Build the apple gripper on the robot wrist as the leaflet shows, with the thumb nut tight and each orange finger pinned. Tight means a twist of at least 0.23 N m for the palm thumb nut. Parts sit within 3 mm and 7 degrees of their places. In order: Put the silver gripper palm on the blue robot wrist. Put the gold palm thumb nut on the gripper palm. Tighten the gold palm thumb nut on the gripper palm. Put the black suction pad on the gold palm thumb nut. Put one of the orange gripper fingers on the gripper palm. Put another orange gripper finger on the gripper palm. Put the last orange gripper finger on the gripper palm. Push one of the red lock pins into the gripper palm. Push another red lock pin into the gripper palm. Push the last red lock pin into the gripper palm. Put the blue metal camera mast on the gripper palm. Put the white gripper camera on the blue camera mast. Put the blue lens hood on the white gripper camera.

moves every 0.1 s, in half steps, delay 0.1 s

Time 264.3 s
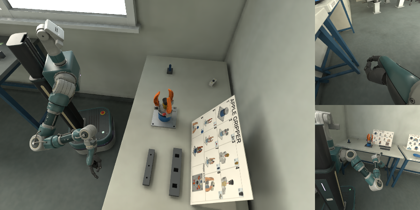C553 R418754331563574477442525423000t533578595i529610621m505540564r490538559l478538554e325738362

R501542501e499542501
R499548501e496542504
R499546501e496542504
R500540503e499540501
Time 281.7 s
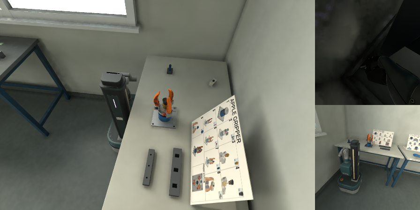C553 R621905539536576554519551416000t533578595i529610621m505540564r490538559l478538554e541839477

R501510499
R501510499
R501506499
R499498499
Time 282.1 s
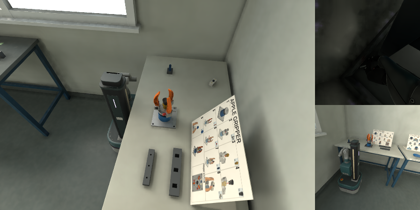C553 R621907539537576554519551416000t533578595i529609622m505540564r490538559l478538554e540839479

hold
hold
hold
Ri500501499
hold
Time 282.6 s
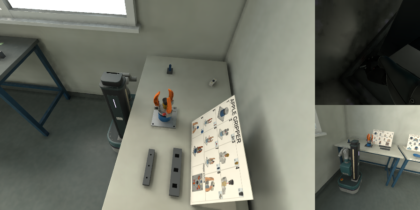C553 R621907539537576554519551416000t533578595i529609621m505540564r490538559l478538554e540839478

R499498501
R497496506
R495496509
R493496507501498501500i500500501
R492498506501496501500
